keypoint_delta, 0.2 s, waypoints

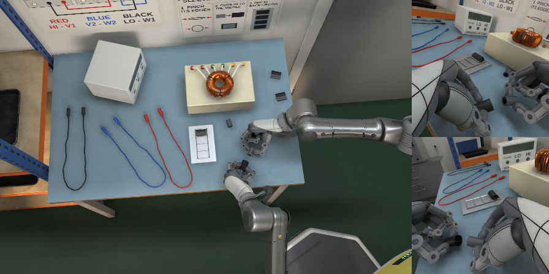R 132 1357 374, -31 72 -62, -90 0 44, 4, tips 17 36 122, 19 64 123, 7 48 68, -11 46 60. L 105 1363 321, 32 67 67, 90 0 -44, 6, tips 17 -34 123, 18 -66 124, 7 -47 79, -11 -44 71. Base. Camera 1382, -2 95 30, 100 2 0

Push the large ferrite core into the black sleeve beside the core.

R497505494495500503503500499t500507498i501493497m500500500r500500500 L500500500496500501504500498t500498499i500502499m500500500r500500500 B500500500
